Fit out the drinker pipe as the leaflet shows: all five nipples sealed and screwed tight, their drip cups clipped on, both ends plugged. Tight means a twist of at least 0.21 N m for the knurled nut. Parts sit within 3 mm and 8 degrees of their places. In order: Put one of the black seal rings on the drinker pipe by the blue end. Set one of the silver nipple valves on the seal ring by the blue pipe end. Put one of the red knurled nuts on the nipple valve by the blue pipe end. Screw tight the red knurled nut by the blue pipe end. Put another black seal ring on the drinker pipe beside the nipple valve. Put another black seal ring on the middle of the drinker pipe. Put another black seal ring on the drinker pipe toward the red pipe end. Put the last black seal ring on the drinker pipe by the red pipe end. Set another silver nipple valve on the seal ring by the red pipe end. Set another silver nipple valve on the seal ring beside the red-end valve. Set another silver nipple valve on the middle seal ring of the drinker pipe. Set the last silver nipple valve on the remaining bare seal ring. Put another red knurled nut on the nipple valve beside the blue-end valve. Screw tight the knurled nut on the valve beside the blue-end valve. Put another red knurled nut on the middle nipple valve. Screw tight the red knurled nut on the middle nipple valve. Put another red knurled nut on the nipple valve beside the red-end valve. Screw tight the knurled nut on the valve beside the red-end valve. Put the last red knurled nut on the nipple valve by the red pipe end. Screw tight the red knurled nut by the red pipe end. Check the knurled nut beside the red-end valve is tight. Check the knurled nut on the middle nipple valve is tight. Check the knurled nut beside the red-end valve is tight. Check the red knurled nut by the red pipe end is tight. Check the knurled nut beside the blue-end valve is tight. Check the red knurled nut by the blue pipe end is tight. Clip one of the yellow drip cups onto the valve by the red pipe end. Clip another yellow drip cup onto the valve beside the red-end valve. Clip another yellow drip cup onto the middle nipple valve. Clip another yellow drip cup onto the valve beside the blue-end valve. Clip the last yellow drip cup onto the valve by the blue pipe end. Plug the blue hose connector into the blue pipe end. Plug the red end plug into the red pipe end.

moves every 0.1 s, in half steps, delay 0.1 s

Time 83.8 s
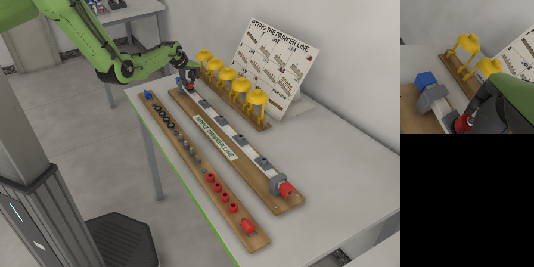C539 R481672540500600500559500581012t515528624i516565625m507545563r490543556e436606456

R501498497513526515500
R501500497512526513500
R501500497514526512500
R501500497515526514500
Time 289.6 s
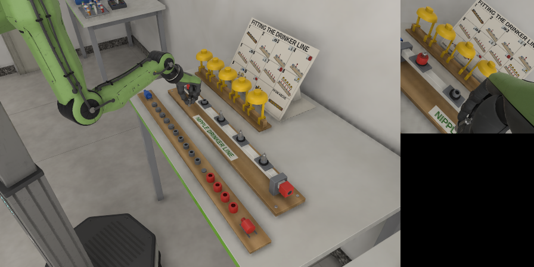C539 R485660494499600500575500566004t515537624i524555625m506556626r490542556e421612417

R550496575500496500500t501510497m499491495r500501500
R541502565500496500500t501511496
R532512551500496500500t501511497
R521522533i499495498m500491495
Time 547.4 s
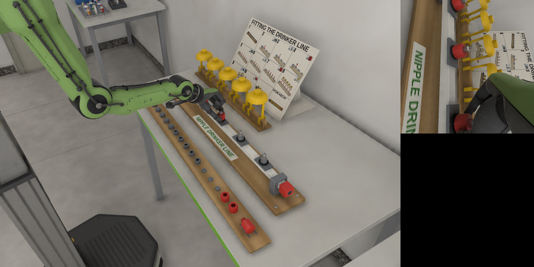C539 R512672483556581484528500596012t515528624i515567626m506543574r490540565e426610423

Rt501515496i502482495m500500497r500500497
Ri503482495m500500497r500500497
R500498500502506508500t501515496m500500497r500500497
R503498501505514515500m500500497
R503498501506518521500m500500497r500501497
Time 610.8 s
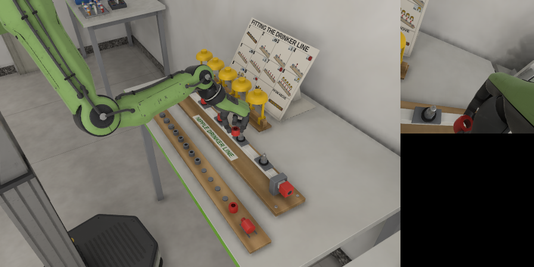C539 R523656443499600500600501504012t515527624i515563625m506545563r490542556e440604396

R519510549500486500500
R512520532502490499500
R504522513502494499500
R499518504500496500500
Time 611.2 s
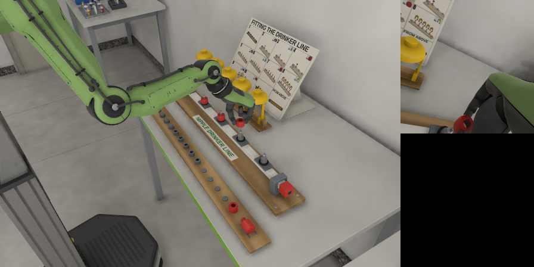C539 R527658454499600500599501514012t515527624i515563625m506545563r490542556e444604407

hold
R500502500
hold
hold
hold
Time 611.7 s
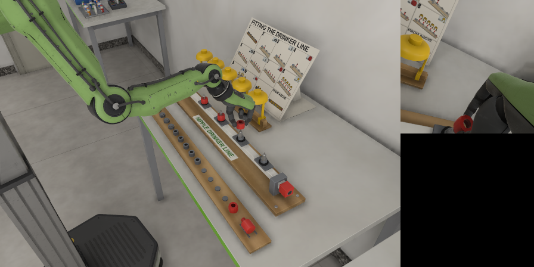C539 R527660454499600500599501516012t515527624i515563625m506545563r490542556e444604407

R503506501
R505512503
R505518503500498500500
R503518501
R500520500501496497500
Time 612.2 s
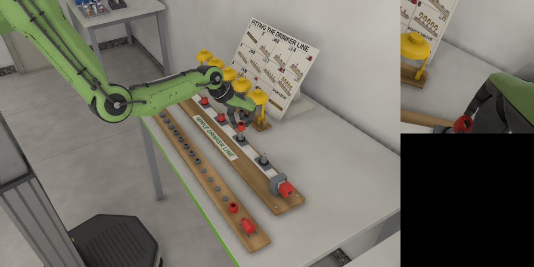C539 R528662454499600500599501516012t515527624i515563625m506545563r490542556e444604409

R500520500
R498520501500498500500
R501516502
R501510502
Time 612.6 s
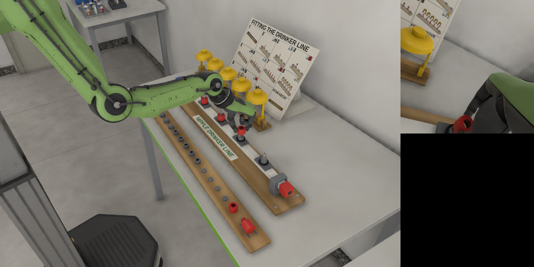C539 R528667454500600500598500518012t515527624i515563625m506545563r490542556e444604409

hold
hold
hold
R497502499
R497506497
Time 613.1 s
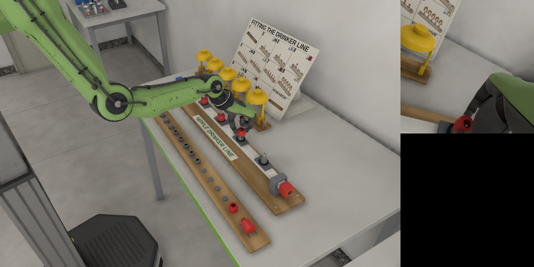C539 R528668455499600500598501518012t515527624i515563625m506545563r490542556e444604410

R499508496
R499508498500498500500t500514496m500501499r500501499
R500508500
R501508502
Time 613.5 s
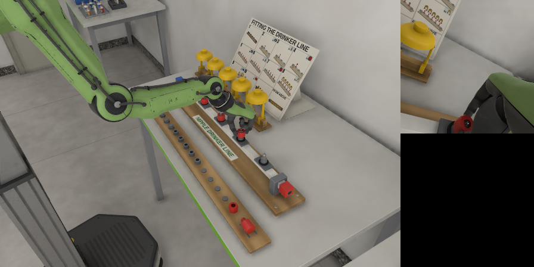C539 R528669454500600500598500519012t515527624i515563625m506545563r490543556e444604410

R501508502
R498508501
R498508501500498500500
R500508500
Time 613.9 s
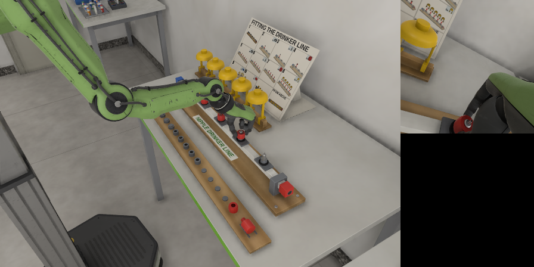C539 R528671454499600500598501519012t515527624i515563625m506546562r490543555e444604410

hold
hold
R501506497503504501500
R501506497507510502500
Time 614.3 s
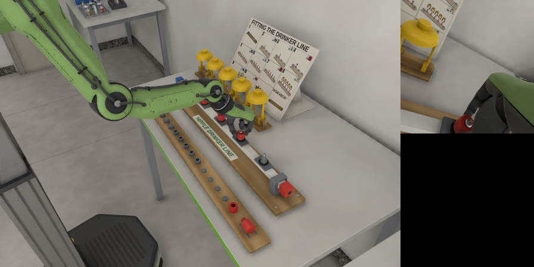C539 R528671454500600500598500520012t514527624i515563625m506546562r490543555e444604411

R501506496511516503500
R499506496513518502500
R499506496515520502500
R500506494515520502500
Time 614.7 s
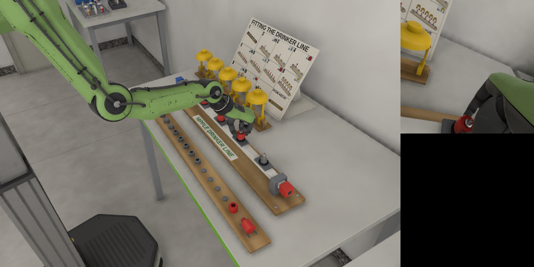C539 R528671455499600507599500511012t513527624i515563625m506545562r490543555e444605410

R500506494517522501500
R498506494519522500500
R498508494519520500500t503514496
R498508494518520499500
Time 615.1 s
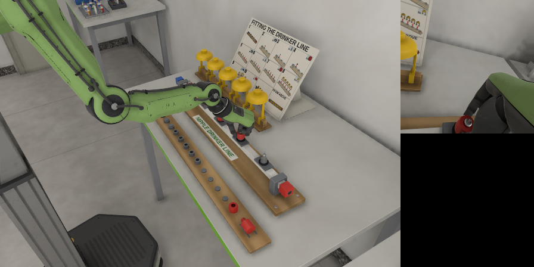C539 R528671454501598519600500496012t513527624i515563625m506545562r490543555e442605408

R498508494520520498500
R498508494522518497500
R496506495520516498500t504514497
R496506495520514496500
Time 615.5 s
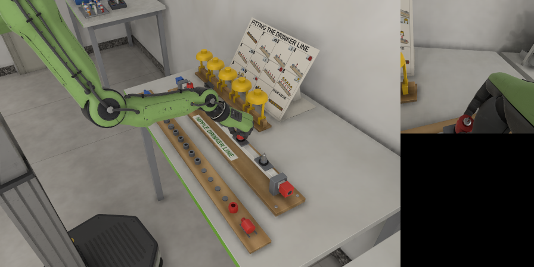C539 R528671454506594533599500483012t513527624i515563625m506545562r490543555e440605405

R497506497518510497500
R497506497514508498500
R497506499508506500500
hold
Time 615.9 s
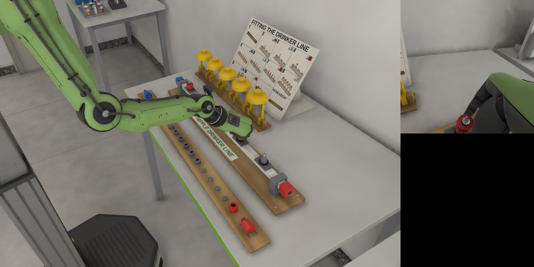C539 R527671454511590543597500476012t515527624i515563625m506545562r490543555e438606402

hold
R498504501500500500500t502511497i502490497
Rt501504499i501496499
Rt500499500i500501500
R500504500t500498500i500502500
Rt500497500i500503500
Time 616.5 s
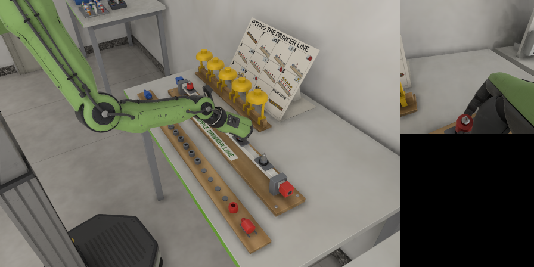C539 R527672454511589545597500475014t515527624i515565625m506545562r490543555e438606402

Rt500496500i500503500
Ri500503500m500500501r500500501
Rt500499500i500503500m500499505r500498505
R500500500498498501500m500498507r500499505
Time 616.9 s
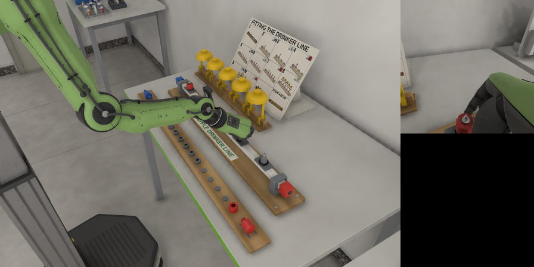C539 R527672454511589545597500475020t515523624i515569625m506545563r490543556e438606402

R501498502490494501500m500498508r500499505
R501496504480488504500m500500506r500499505
R502496506473484506500m500499503r500499505
R502498506470480505500m500500502r500499503
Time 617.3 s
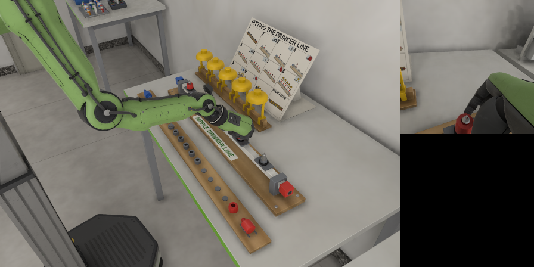C539 R527672454507593537598500480019t515523624i515571626m506543572r490541563e439606403

R502498506472476504500m500500502r500499502
R501500504473474502500
R501498504475474501500
R501498504475472501500
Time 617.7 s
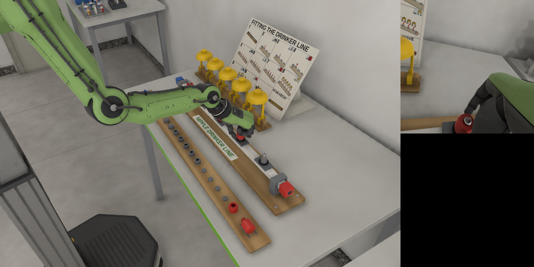C539 R527672454501598518600500497019t515523624i515571626m506543574r490540566e442605407

R502498506477472499500
R500500506479470498500
R497500505480470496500
R497500505480470496500
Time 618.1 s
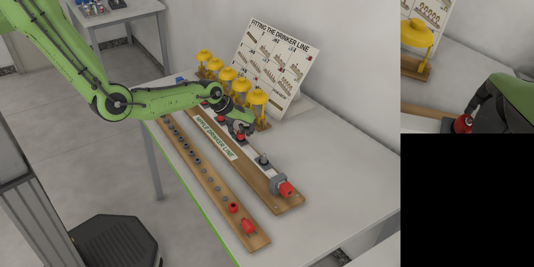C539 R528672454499600502598500518019t515523624i515571626m506543574r490540566e444604410

R497500503482470495500
R497500505481470493500
R497500503481470493500
R497500503481470493500
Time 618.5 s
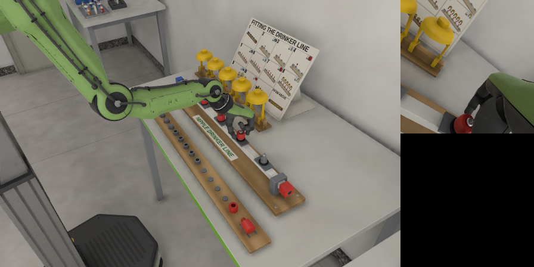C539 R527672454505599488592500538019t515523624i515571626m506543574r490540566e444605411

R497500503482470491500
R497502503484468488500
R497502503484468488500
R497500503484470488500
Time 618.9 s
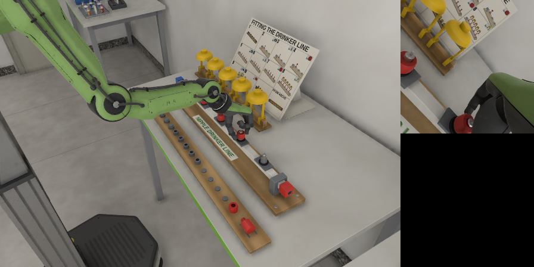C539 R527672454515596478582500558019t515523624i515571626m506543574r490540566e442605411

R495500504486470488500
R494502502485470486500
R494502500485470484500
R496500499486472483500
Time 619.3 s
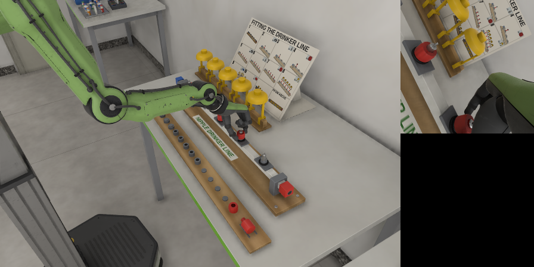C539 R527672454529592472567501574019t515523624i515571626m506543574r490540566e440606410

R494502500486472483500
R494502502488472481500
R496502501488474481500
R496502499491480484500
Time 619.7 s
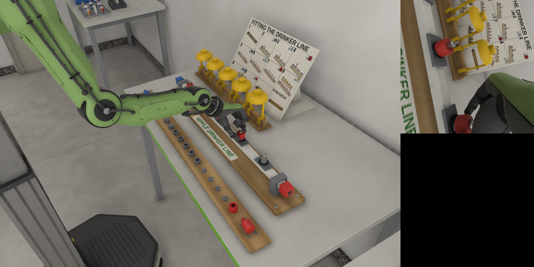C539 R527672454546584472551500586019t515523624i515571626m506543574r490540566e437607408

R497502499495488491500
hold
R500500500
R500500500500500500500
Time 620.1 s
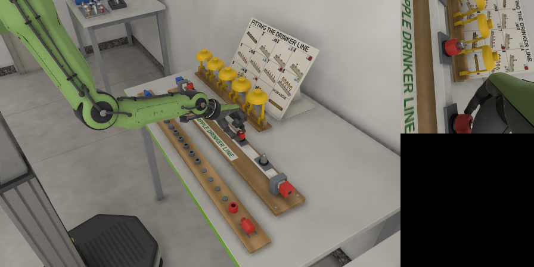C539 R527672454553580473545501589019t515523624i515571626m506543574r490540566e435608407

Rt500503501i499496500
Ri499495500
Rt500504500i500494500
Rt500505500i500499500
Rt500505500
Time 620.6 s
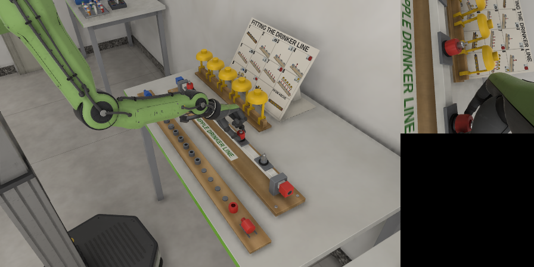C539 R527672454553580473545501589014t515526625i515567626m506543574r490540566e435608407

Rt500502500i500495499
Rt501507498i502488497m500500498r500501498
Rt501512496i502483495m500500497r500500497
R500500500501502502500t501513496i502483495m500500497r500500497
R500500500504508505500m500500497r500500497
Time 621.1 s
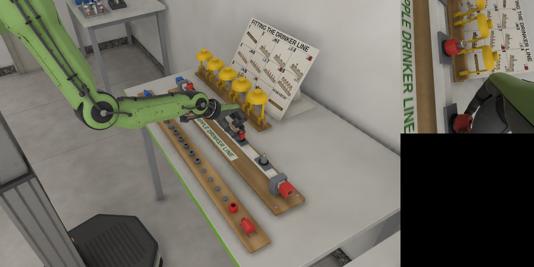C539 R527672454553580473545501589012t515528624i515566625m506543572r490540564e435608407

R500498500505514511500t502513496m500500497r500500497
R503498501509520514500m500500497r500500497
R503498501510524518500m500500497r500500497
R502498499512526517500
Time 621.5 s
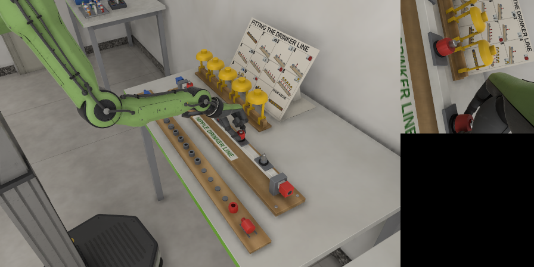C539 R527672454544585472554500584012t514527624i515565625m507543568r490540560e437607408

R502498499511526515500t502513497i502487497m500500497r500501497
R502498499513526515500t502514497i502486496m500500497
R502498499513526515500t503514497m500500497
R502498499512526513500t503513497i502487496m500501498r500501499
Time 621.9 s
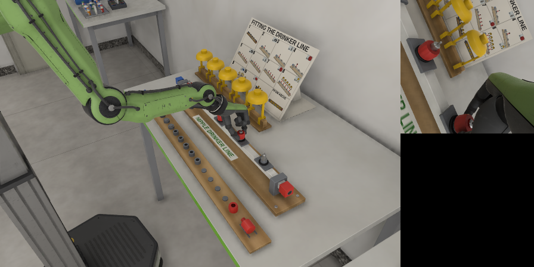C539 R527672454529592473568500573012t514528624i515565625m507544565r490541557e440606410

R502498499512528513500t503514496i502485496
R502498499514528512500m500501499r500502499
R502500499514528510500t504514496
R501500497516526510500
